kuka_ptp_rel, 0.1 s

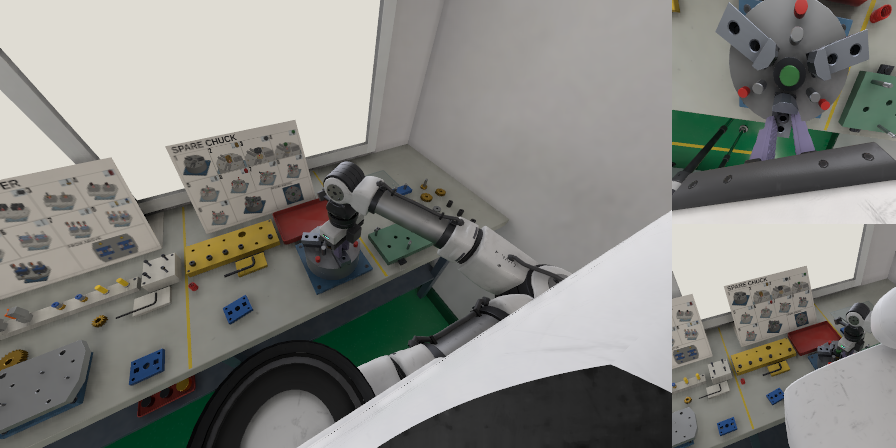R joints 98 87 -83 130 93 -97 10, 548 -200 975, 0 0 -100, 38 -93 0, 21. Torso joints 684. Base. Head -26 49. Camera 240 -34 1473, 60 -29 -75, -44 -90 0

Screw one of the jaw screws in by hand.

GRIP(0.3)
